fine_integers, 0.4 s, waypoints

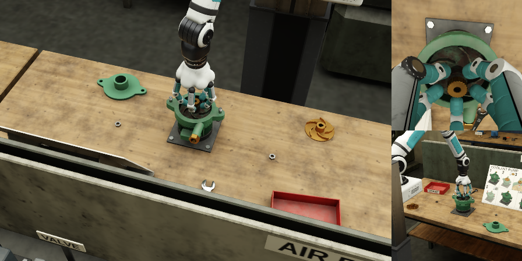R 526 -195 134, 0 0 -100, 77 64 0, 36, tips 0 -26 146, 24 -8 146, 15 21 147, -15 21 146, -25 -8 147. Base. Camera 1416 53 1090, -62 -17 -76, -27 96 1
52608,-19541,13401,-13359,-28420,64,3557,0,-2579,14630,2411,-764,14641,1483,2108,14690,-1529,2076,14619,-2474,-830,14663,0,0,0

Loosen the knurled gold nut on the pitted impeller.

52606,-19499,13312,-24045,-20284,12,3559,0,-2560,14623,2494,-768,14640,1482,2099,14648,-1597,2153,14657,-2528,-828,14694,-2,-3,0
